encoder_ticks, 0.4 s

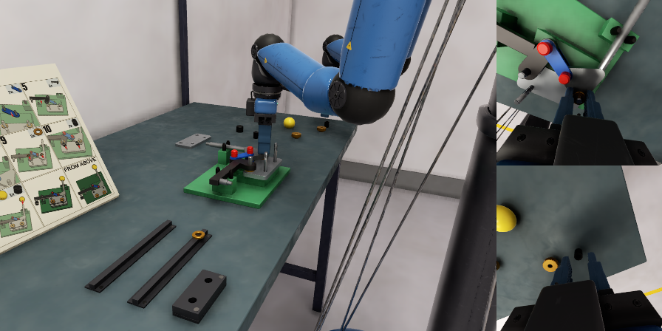R joints 51 8 89 0 -98 -36, 337 -534 52, 0 0 -100, -26 -97 0, 30. L joints -41 4 98 0 -102 61, 369 -33 71, 1 0 -100, 34 -94 0, 21. Torso joints 819. Base. Camera 36 795 379, 38 -85 -37, -91 -42 3
2630,2144,3063,2049,936,1636,30,1583,2094,3165,2044,886,2737,21,819,0,0,2048

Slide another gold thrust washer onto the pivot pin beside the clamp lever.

2630,2144,3063,2049,936,1636,30,1582,2094,3166,2044,886,2738,32,819,0,0,2048
